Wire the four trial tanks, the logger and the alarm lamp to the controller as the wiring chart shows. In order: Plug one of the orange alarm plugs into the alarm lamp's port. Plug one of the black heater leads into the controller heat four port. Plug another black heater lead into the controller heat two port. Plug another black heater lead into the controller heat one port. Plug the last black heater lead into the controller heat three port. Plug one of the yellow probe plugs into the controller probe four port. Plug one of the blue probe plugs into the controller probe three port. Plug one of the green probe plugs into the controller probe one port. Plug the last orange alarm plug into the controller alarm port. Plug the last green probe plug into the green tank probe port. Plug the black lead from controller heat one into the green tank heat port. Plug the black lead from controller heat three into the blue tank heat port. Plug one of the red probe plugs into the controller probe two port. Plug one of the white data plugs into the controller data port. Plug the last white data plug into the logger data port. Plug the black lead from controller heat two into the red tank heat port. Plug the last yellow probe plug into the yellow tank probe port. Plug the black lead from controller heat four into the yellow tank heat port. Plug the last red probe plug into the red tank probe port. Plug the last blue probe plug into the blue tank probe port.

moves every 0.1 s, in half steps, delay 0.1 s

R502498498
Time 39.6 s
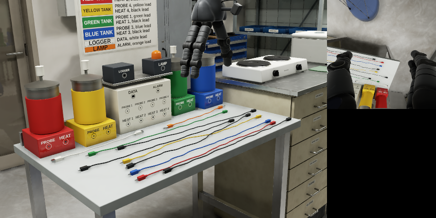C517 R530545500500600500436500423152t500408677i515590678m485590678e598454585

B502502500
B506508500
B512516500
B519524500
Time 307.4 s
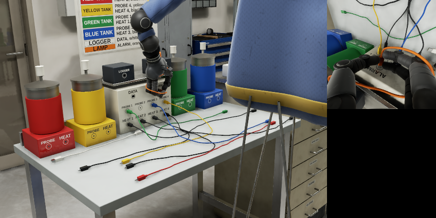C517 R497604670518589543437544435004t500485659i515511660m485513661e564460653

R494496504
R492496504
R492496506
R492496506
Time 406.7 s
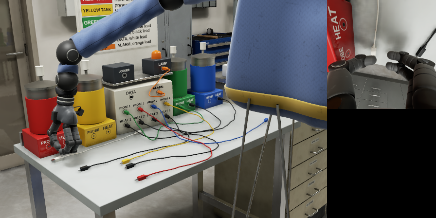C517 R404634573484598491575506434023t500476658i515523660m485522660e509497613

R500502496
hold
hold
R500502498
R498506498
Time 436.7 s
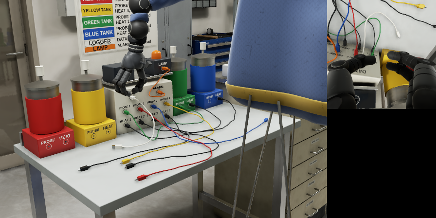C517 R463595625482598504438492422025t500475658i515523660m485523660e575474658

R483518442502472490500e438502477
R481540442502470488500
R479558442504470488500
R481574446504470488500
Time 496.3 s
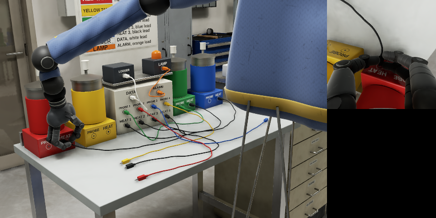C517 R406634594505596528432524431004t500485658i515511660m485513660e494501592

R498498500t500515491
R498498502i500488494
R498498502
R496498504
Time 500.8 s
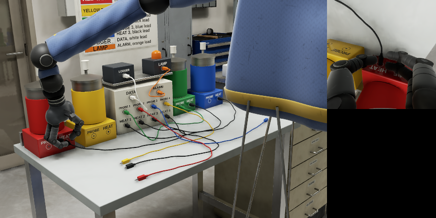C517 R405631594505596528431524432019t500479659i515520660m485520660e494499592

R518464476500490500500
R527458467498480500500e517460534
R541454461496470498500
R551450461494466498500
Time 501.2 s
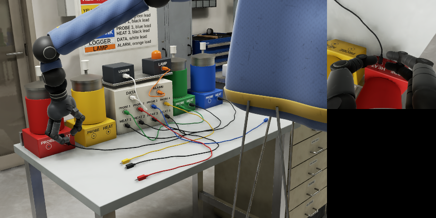C517 R408625589503596528436523426019t500479659i515520660m485520660e497493598

R555460461494468498500
R551472463494468498500
R545484465494466498500e527476535
R541494473494466498500
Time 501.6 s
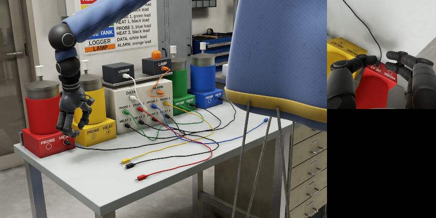C517 R419616581496597525457521412019t500479659i515520660m485520660e504483609

R540498477494468498500
R538498481494468498500
R538500483494468498500
R540502485494466498500
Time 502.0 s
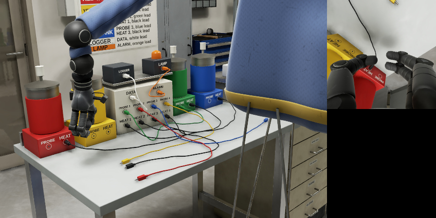C517 R427616576491598520480518404019t500479659i515520660m485520660e510479616

R540502487494466500500e533490535
R538502489494468500500
R538502491494468500500
R542508491494468498500
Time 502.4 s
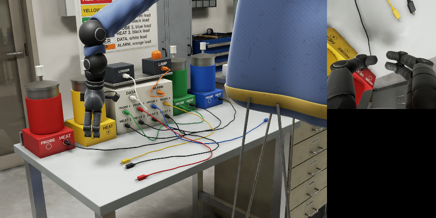C517 R436616574487598513505514401019t500479659i515520660m485520660e517476623

R540504493494468500500
R538506491494466500500
R538506493494466500500e531494525
R538504491494468500500
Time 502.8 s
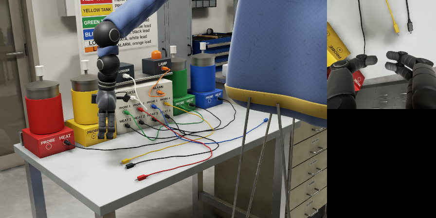C517 R444618573485599506529510405019t500479659i515520660m485520660e524476630

R540504491496468498500
R540504493496466498500
R542510495494468500500
R546512491494468500500
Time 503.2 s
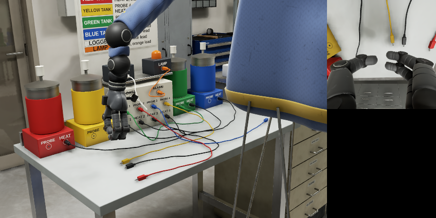C517 R453620571485599499552507415019t500479659i515520660m485520660e530474635

R546516491494466500500
R542520493494466498500
R528526497496472498500
R512532498496480500500
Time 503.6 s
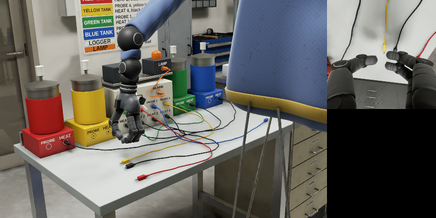C517 R462624570486599491571504430019t500479659i515520660m485520660e537476640

R504536496498486500500
R502536498498490500500e516556510
R500528496498494500500
R504522498500496500500
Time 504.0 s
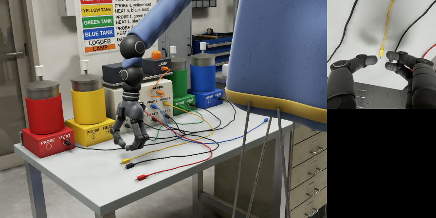C517 R464631570488598488580502439019t500479659i515520660m485520660e538483641

R502510498
hold
R500498498
hold
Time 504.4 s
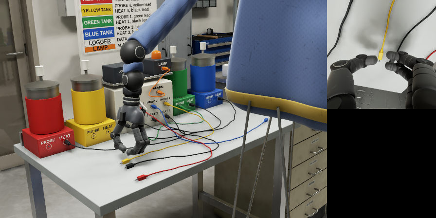C517 R464635570488598487581502441019t500479659i515520660m485520660e539486641

R500498498
R500500498
R500504498
R500510498
R500514498500498500500
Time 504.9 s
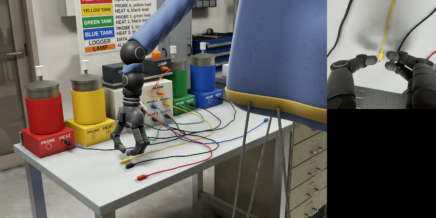C517 R464636570488598487581502441019t500479659i515520660m485520660e539487641

R500516498
R500516498
R500516496
R500512496
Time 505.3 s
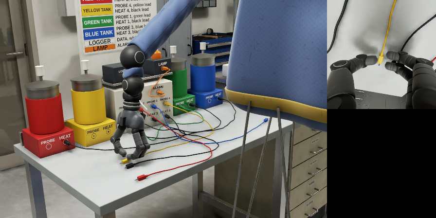C517 R464640570488598487581502442019t500479659i515520660m485520660e538490640

R500510496
R500506498
R500504498
R500502498
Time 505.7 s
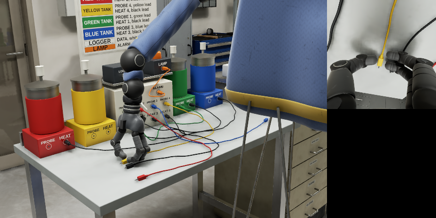C517 R464642570488598487581502442019t500479659i515520660m485520660e538492640

R500502496
Rm500501501
Rm500502501
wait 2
Rt500505500i500495500m500496501
hold
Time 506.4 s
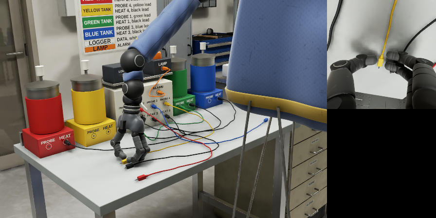C517 R464643570488598487581502442018t500479659i515520660m485519659e538492640

Rt500505500i500495500
Rt500504500i500495500m500495501
Rt500503500i500495500m500495500
R500498498t500498500i500495500m500500499
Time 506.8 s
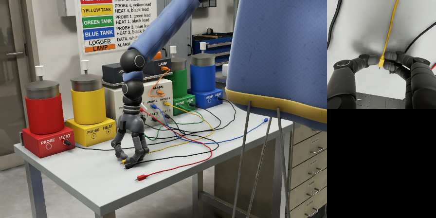C517 R464643570488598487581502442007t500484659i515515660m485514661e538492640

Rt500498499i500494499m500501499
Rt500503497i500498498m500497498
Rt500507496i500497497m500494498
Rt500509496i500496497m500492497
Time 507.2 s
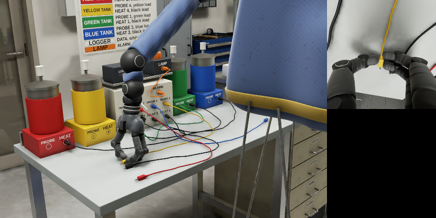C517 R464643570488598487581502442006t500483658i515511660m485514660e538492640

hold
hold
hold
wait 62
R500492498
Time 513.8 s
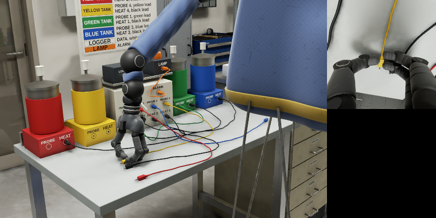C517 R464643570488598487581502442005t500485658i515512660m485513660e538492640

R500488498
R500482498
R500476498
R500468498500506500500
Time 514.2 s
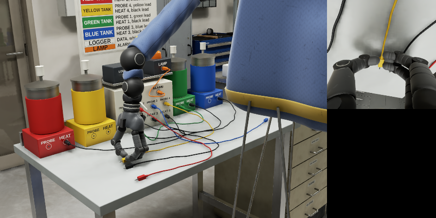C517 R464640570488598487581502442005t500485658i515512660m485513660e538491640

R500466498500514500500
R500464502500524500500
R498460506500530500500e514484510
R494458510500532500500
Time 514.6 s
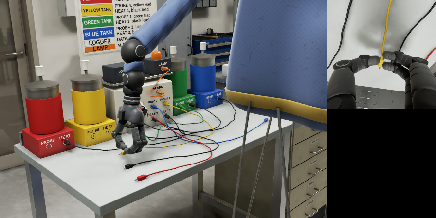C517 R464633570486598488573502431005t500485658i515512660m485513660e541488642

R492460512500532500500
R492464512500534500500
R490466514500534500500
R488476514500534500500e504494502
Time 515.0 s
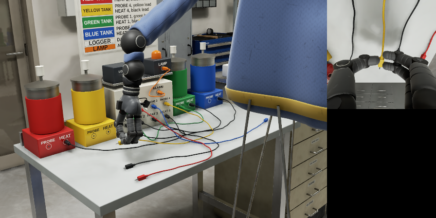C517 R462625574483598492553502415005t500485658i515512660m485513660e544485644

R488486512500532500500
R488492512502532500500
R490494512502532500500
R490494512500534502500
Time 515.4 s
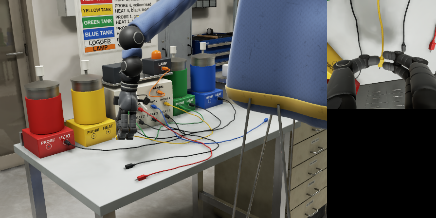C517 R459623577482598496531502405005t500485658i515512660m485513660e544484644

R490494514500534502500
R490496514500534500500e496506498
R488496514502532500500
R486496514502532500500
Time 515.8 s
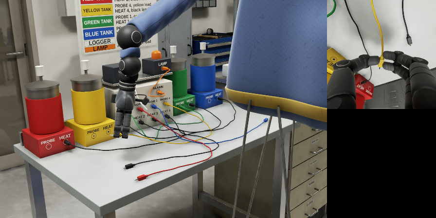C517 R457622581481598501506502400005t500485658i515512660m485513660e544486644

R484494516500534502500
R486498516500534500500
R486496516500532500500
R482498516502532500500e488508492
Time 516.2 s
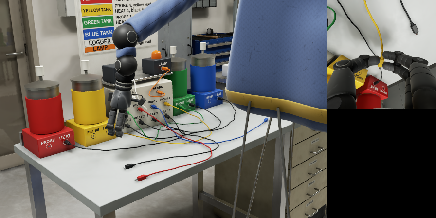C517 R454622585482598505481502402005t500485658i515511660m485513660e543487644

R480500518502534502500
R476508518502534502500
R472520521500532500500
R466528523500532500500e476526482
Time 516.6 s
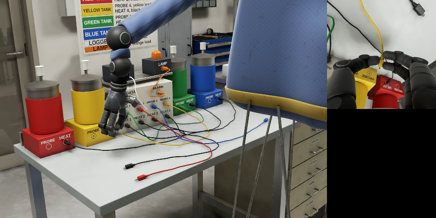C517 R449623590483598510457502410005t500485658i515511660m485513660e540490642

R464534525500534500500
R465532527502534502500
R467528527502530502500
R472522525502522502500
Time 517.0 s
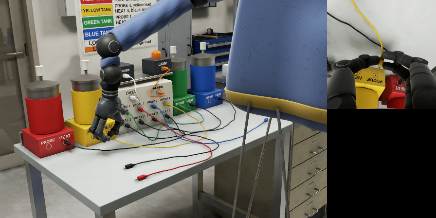C517 R442631597486598514436502423005t500485658i515511660m485513660e535496637

R476512522500512502500
R480504518
R486504514
R490502508502500500500e494500494
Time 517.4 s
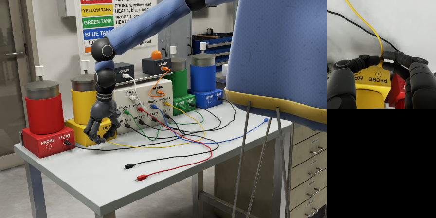C517 R437634602487598515430501429005t500485658i515511660m485513660e533500635

R494500506
R496498502
hold
hold
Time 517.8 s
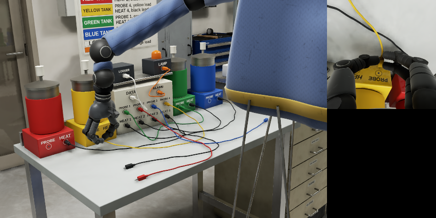C517 R436635603487598515430502429005t500485658i515511660m485513660e532500634

hold
hold
hold
hold
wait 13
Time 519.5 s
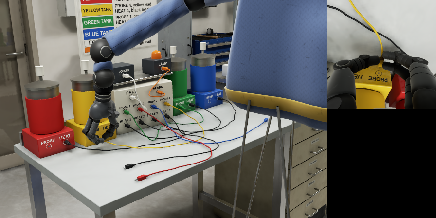C517 R436635603487598515430502429005t500485658i515511660m485513660e532500634

hold
hold
R500496500
R498496500
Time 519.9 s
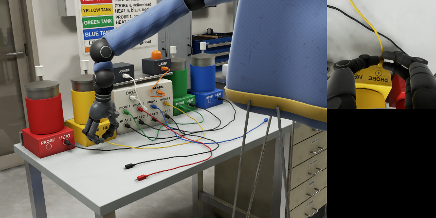C517 R436635603487598515430502429005t500485658i515511659m485513660e532500634

R496496502500502502500
R494494504502502502500
R492494508
R492496506502502502500
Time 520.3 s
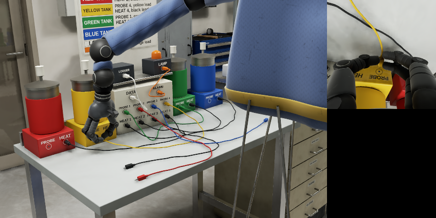C517 R434634604486598516429501429005t500485658i515511659m485513660e532500635

R494496506
R496496504
R494496504
R494498502
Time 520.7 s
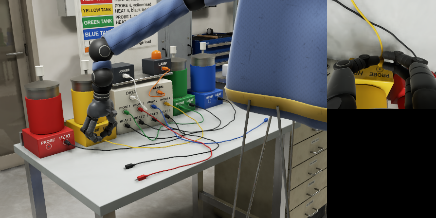C517 R433634606485598517429501430005t500485658i515511659m485513660e532500634

R496498502
R498498500
R498496500
R498496500
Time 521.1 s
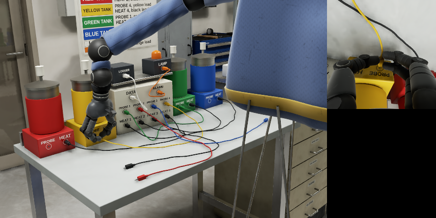C517 R432634607485598517429501430005t500485659i515511659m485513660e532500634

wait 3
Rt500511494i500493496m500490495
Rt500514492i500490495m500487494
R498496500m500487493
Rt500515491
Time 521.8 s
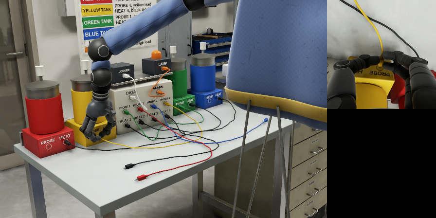C517 R432634607485598517429501430004t500485659i515511660m485513661e531500634

R498498500i500489494m500486493
R496498502
R496498504
R494498504
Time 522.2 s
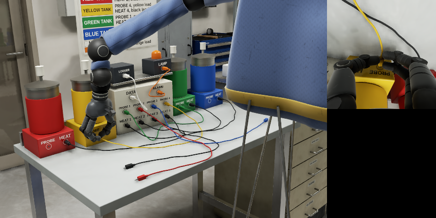C517 R431634608485598517429501430004t500485659i515511660m485513661e531500634

R496496504
R496496504
R494496504
R494496506
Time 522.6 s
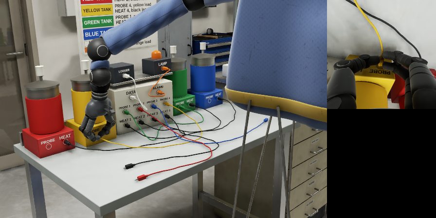C517 R431634609485598516429501430004t500485659i515511660m485513661e531500634

R492498506
R492498506
hold
R496496504
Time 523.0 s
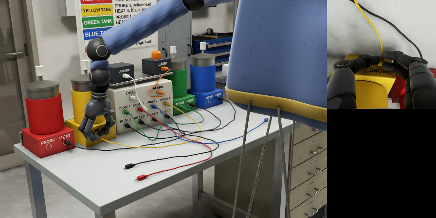C517 R430634610485598517429501430004t500485659i515511660m485513661e531500634

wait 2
R498496502
R498496500t500511494i500493496m500489495
R500496498t500509495i500494497m500491496
Rt500507496i500496497m500493496
Rt500506497i500496498m500493497
Rt500505497i500497498m500494497
hold
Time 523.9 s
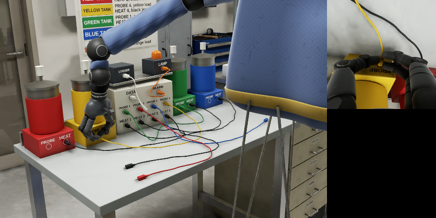C517 R430634610485598517429501430004t500485659i515511660m485513661e531500634

Rt500504498i500498499m500495498
R502498496
hold
R504496494m500496498
R504496494t500503498
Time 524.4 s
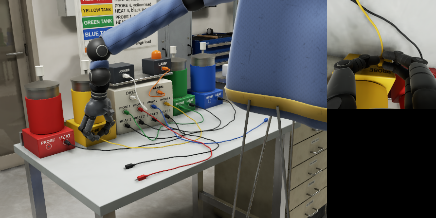C517 R430634610485597517429501430004t500485660i515511660m485513662e531500634

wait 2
Rt500502498i500499499m500497497
Rt500499499i500503500m500501498
Rt500495500i500508500m500505498
Rt500493500i500509500m500507499
hold
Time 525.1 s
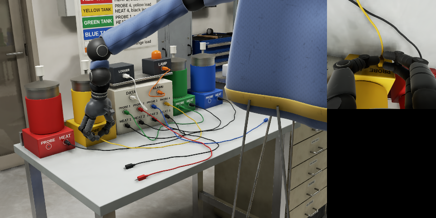C517 R431634609485598517429501430007t500484659i515514660m485514660e531500634

hold
Rm500501500
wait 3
R502496496
R502492496
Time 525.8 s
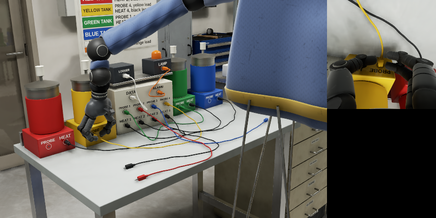C517 R431634609485598517429501430019t500478659i515520660m485520660e531500634

R502486494e496490498
R506480492
R510474488
R514470484
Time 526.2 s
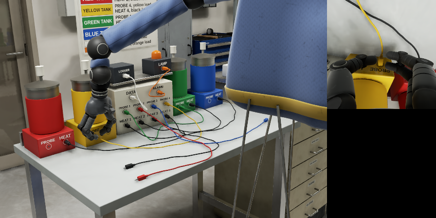C517 R431631608485598517429501430019t500478659i515520660m485520660e531497634

R521462474502494500500
R535452457500484500500
R543454445500476498500
R545464445500472498500e514470514
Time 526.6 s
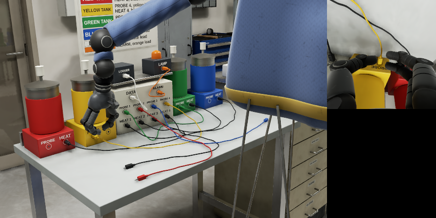C517 R436624603484597516433501426019t500478659i515520660m485520660e535493637

R539478451500470498500
R533488459500470496500
R525492463500468496500
R521496466500468498500
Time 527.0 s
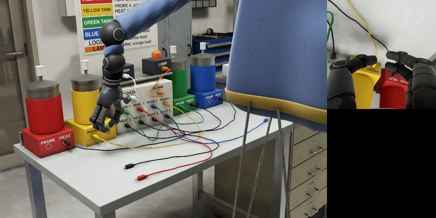C517 R445618593482597513450502413019t500478659i515520660m485520660e538487640

R521496468500468498500
R521494472500468498500
R519494472500468498500
R517496472500466498500e508492506
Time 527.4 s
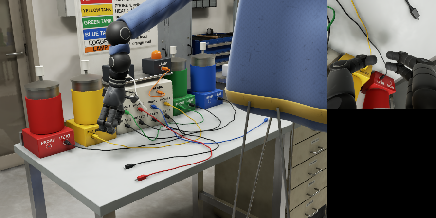C517 R449618586480598509473503404019t500478659i515520660m485520660e540486641

R515498474498466498500
R513496474498468500500
R517498474500468498500
R517496474500468498500e504494502
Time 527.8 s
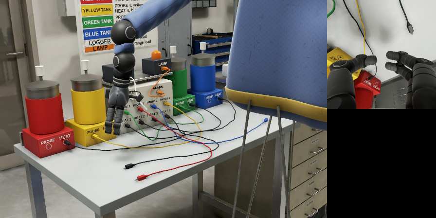C517 R453618580480598503497503400019t500478659i515520660m485520660e541484643

R517498472500468498500
R521498472500468500500
R523500468500468500500
R525500465500468498500e500494502
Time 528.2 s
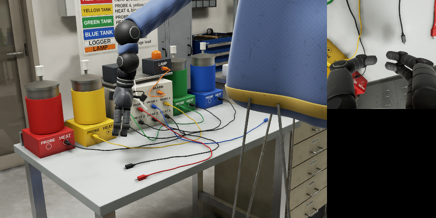C517 R457618575480598499522503402019t500478659i515520660m485520660e542483643

R529506461500468498500
R533510459500468498500
R531512459500468498500
R529518461500468498500e494508496
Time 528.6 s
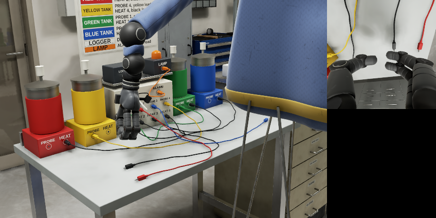C517 R463619567482598495544503410019t500478659i515520660m485520660e541482643

R525522467500468498500
R522524476500468498500
R514528484498472500500
R506528490500480500500
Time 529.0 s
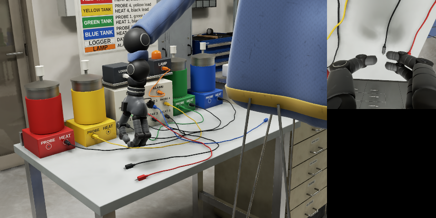C517 R468624560485598491565503424019t500478659i515520660m485520660e539484641

R502532494500488500500
R498532496500492500500e494522494
R500528498500494500500
R500518498500496500500
